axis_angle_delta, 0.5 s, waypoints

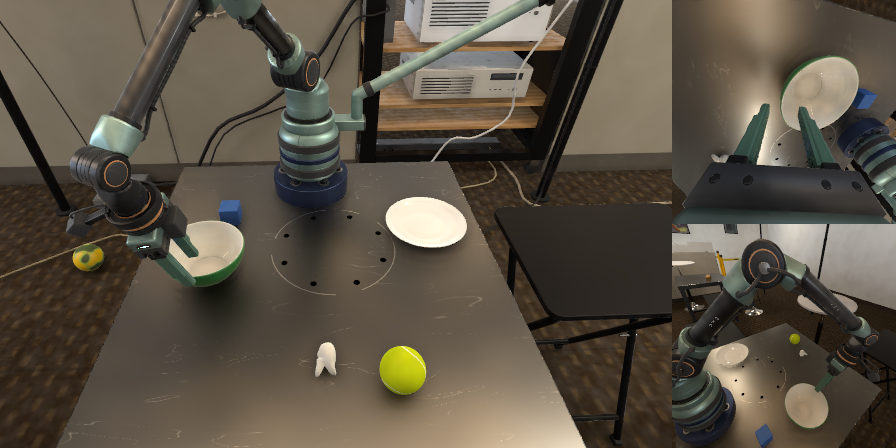R 359 -191 99, -27 14 -95, -96 -5 27, 42. Camera 831 25 570, -77 3 -64, 4 100 0

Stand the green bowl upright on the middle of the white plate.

position: 0.2 0.0 -0.6; rotation: 0.92 -0.21 -0.32 0.1
